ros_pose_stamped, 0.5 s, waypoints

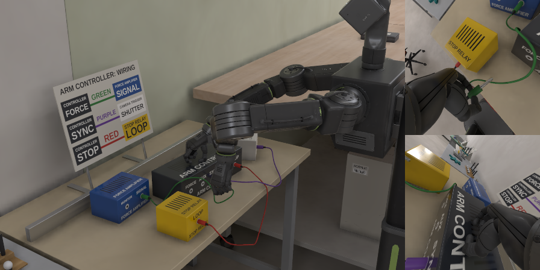R 602 118 919, 7 11 -99, 51 85 13, 14, tips 14 21 89, 14 58 92, 5 37 63, -8 33 55, -18 33 50. L 407 236 924, -6 -50 -86, -9 -86 50, 2, tips 16 -28 89, 15 -48 91, 6 -38 53, -9 -36 47, -19 -36 43. Base. Camera -335 1501 1736, 50 -77 -39, -84 -54 -1
right_pose: {position: {x: 0.6022, y: 0.1179, z: 0.9185}, orientation: {x: 0.268, y: 0.961, z: 0.064, w: 0.018}}
right_gripper: {position: 0.0138}
right_thumb: {thumb_x: 0.0138, thumb_y: 0.0208, thumb_z: 0.0894}
right_index: {index_x: 0.0142, index_y: 0.0580, index_z: 0.0915}
right_middle: {middle_x: 0.0051, middle_y: 0.0365, middle_z: 0.0625}
right_ring: {ring_x: -0.0081, ring_y: 0.0332, ring_z: 0.0553}
right_little: {little_x: -0.0182, little_y: 0.0330, little_z: 0.0497}
left_pose: {position: {x: 0.4065, y: 0.2360, z: 0.9238}, orientation: {x: 0.964, y: -0.050, z: -0.017, w: 0.260}}
left_gripper: {position: 0.0020}
left_thumb: {thumb_x: 0.0156, thumb_y: -0.0280, thumb_z: 0.0893}
left_index: {index_x: 0.0154, index_y: -0.0476, index_z: 0.0913}
left_middle: {middle_x: 0.0057, middle_y: -0.0376, middle_z: 0.0529}
left_ring: {ring_x: -0.0086, ring_y: -0.0361, ring_z: 0.0466}
left_little: {little_x: -0.0185, little_y: -0.0355, little_z: 0.0428}
base: {forward: 0.0000, left: 0.0000, turn_left: 0.000}

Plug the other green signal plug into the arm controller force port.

right_pose: {position: {x: 0.6015, y: 0.1184, z: 0.9082}, orientation: {x: 0.271, y: 0.960, z: 0.065, w: 0.017}}
right_gripper: {position: 0.0181}
right_thumb: {thumb_x: 0.0142, thumb_y: 0.0178, thumb_z: 0.0935}
right_index: {index_x: 0.0142, index_y: 0.0587, index_z: 0.0918}
right_middle: {middle_x: 0.0051, middle_y: 0.0370, middle_z: 0.0629}
right_ring: {ring_x: -0.0081, ring_y: 0.0340, ring_z: 0.0544}
right_little: {little_x: -0.0173, little_y: 0.0324, little_z: 0.0500}
left_pose: {position: {x: 0.4521, y: 0.2182, z: 0.8589}, orientation: {x: 0.964, y: -0.050, z: -0.013, w: 0.262}}
left_gripper: {position: 0.0000}
left_thumb: {thumb_x: 0.0169, thumb_y: -0.0412, thumb_z: 0.0837}
left_index: {index_x: 0.0185, index_y: -0.0337, index_z: 0.0819}
left_middle: {middle_x: 0.0057, middle_y: -0.0371, middle_z: 0.0536}
left_ring: {ring_x: -0.0079, ring_y: -0.0346, ring_z: 0.0479}
left_little: {little_x: -0.0182, little_y: -0.0355, little_z: 0.0430}
base: {forward: 0.0000, left: 0.0001, turn_left: 0.000}
